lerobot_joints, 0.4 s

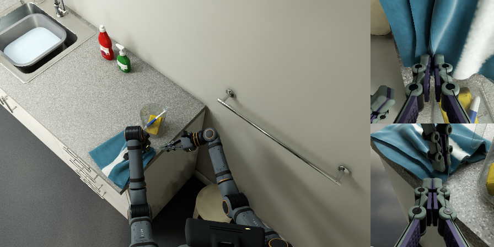R joints 49 -14 47 57 -84 99, 625 127 47, -2 92 -38, 100 2 0, 0. L joints 45 5 76 15 -110 -38, 639 210 29, 19 -18 -97, 67 74 0, 3. Torso joints 685. Camera -105 162 1505, 50 -8 -86, -9 -100 5
{"right_j1.pos": 48.9, "right_j2.pos": -14.1, "right_j3.pos": 46.8, "right_j4.pos": 57.3, "right_j5.pos": -84.5, "right_j6.pos": 99.1, "right_grip.pos": 0, "left_j1.pos": 45.0, "left_j2.pos": 4.7, "left_j3.pos": 76.5, "left_j4.pos": 14.9, "left_j5.pos": -110.0, "left_j6.pos": -38.4, "left_grip.pos": 3, "t1.pos": 685.3}

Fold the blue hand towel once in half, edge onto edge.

{"right_j1.pos": 48.9, "right_j2.pos": -14.1, "right_j3.pos": 46.7, "right_j4.pos": 57.4, "right_j5.pos": -84.5, "right_j6.pos": 99.1, "right_grip.pos": 0, "left_j1.pos": 44.3, "left_j2.pos": 3.3, "left_j3.pos": 80.1, "left_j4.pos": 13.6, "left_j5.pos": -112.4, "left_j6.pos": -37.5, "left_grip.pos": 1, "t1.pos": 685.3}
